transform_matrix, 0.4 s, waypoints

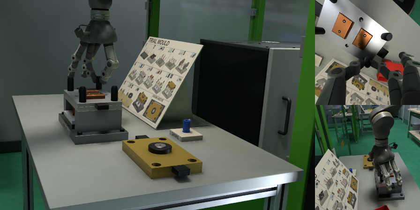R 557 -87 150, 0 0 -100, -36 93 0, 13, tips 0 -19 175, 30 96 176, 0 17 178, -30 94 176. Camera 41 -1190 340, 55 81 -22, 83 -55 5
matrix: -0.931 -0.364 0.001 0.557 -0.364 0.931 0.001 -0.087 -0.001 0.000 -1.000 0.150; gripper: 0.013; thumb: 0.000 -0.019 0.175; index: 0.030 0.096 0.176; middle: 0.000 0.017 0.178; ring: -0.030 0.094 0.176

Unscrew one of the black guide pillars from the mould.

matrix: -0.761 -0.648 0.000 0.558 -0.648 0.761 0.001 -0.087 0.000 0.001 -1.000 0.151; gripper: 0.000; thumb: 0.000 -0.002 0.168; index: 0.030 0.095 0.176; middle: 0.000 -0.010 0.165; ring: -0.030 0.094 0.177
